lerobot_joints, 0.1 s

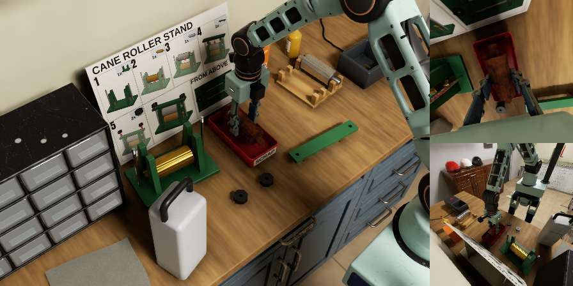R joints 13 49 11 92 -13 40 9, 567 -49 892, 0 0 -100, -10 -100 0, 48. Torso joints 430. Base. Camera -9 615 1876, 45 -44 -77, -68 -73 1
{"j1.pos": 13.0, "j2.pos": 48.6, "j3.pos": 11.0, "j4.pos": 92.5, "j5.pos": -12.6, "j6.pos": 40.4, "j7.pos": 9.4, "grip.pos": 35, "t1.pos": 430.5, "forward.pos": 0.0, "left.pos": 0.0, "turn_left.pos": 0.0}

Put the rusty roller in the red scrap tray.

{"j1.pos": 12.6, "j2.pos": 50.2, "j3.pos": 10.5, "j4.pos": 92.5, "j5.pos": -12.8, "j6.pos": 38.5, "j7.pos": 9.7, "grip.pos": 28, "t1.pos": 430.8, "forward.pos": 0.0, "left.pos": 0.0, "turn_left.pos": 0.0}
